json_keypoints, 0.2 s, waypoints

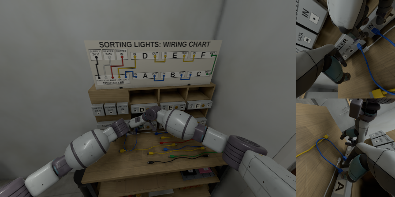R 789 94 85, 47 9 -88, -11 99 4, 15, tips 22 33 153, 23 83 154, 8 55 93. L 722 253 61, -1 39 -92, -96 -26 -10, 14, tips 21 -34 153, 23 -82 155, 9 -54 92. Base. Head 0 29. Camera 156 0 695, 88 0 -48, 0 -100 0
{"right": {"points": [732.1, 83.8, 190.1, 790.6, 76.8, 84.1, 786.6, 111.8, 85.4], "thumb": [21.8, 33.2, 153.1], "index": [22.8, 83.0, 154.5], "middle": [8.5, 54.7, 92.9]}, "left": {"points": [723.4, 206.3, 172.2, 706.2, 248.0, 59.7, 738.8, 257.0, 63.2], "thumb": [21.3, -33.6, 153.3], "index": [23.1, -81.8, 154.8], "middle": [8.6, -53.9, 92.3]}, "base": [0.0, 0.0, 0.000], "head": [-0.001, 0.501]}

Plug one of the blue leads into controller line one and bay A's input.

{"right": {"points": [729.9, 101.6, 192.6, 787.5, 93.6, 86.1, 783.5, 128.7, 87.2], "thumb": [21.9, 32.8, 153.1], "index": [22.4, 82.8, 154.4], "middle": [8.4, 55.0, 92.5]}, "left": {"points": [721.4, 218.4, 173.2, 704.3, 260.0, 60.7, 736.7, 269.0, 64.2], "thumb": [21.2, -33.7, 153.3], "index": [22.8, -81.8, 154.8], "middle": [8.6, -54.0, 92.5]}}
